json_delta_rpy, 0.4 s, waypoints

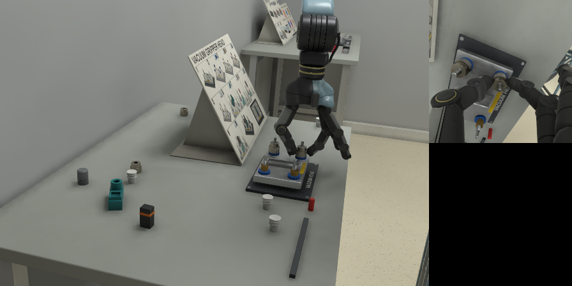R 296 24 63, 0 0 -100, -89 -46 0, 24, tips 0 -25 176, 30 102 174, 0 22 178, -30 101 174. Base. Camera 50 1141 488, 37 -86 -35, -91 -41 5

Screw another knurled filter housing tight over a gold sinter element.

{"arm": {"position": {"x": 1.8, "y": -0.6, "z": 0.2}, "rotation": {"roll": -0.1, "pitch": -0.2, "yaw": 43.6}, "grip": 0.18, "thumb": {"thumb_x": 0.0, "thumb_y": -1.0, "thumb_z": 0.0}, "index": {"index_x": 0.0, "index_y": 4.0, "index_z": -2.0}, "middle": {"middle_x": 0.0, "middle_y": 2.0, "middle_z": 0.0}, "ring": {"ring_x": 0.0, "ring_y": 5.0, "ring_z": -2.0}}, "base": {"forward": 0.1, "left": 0.0, "turn_left": 0.0}}
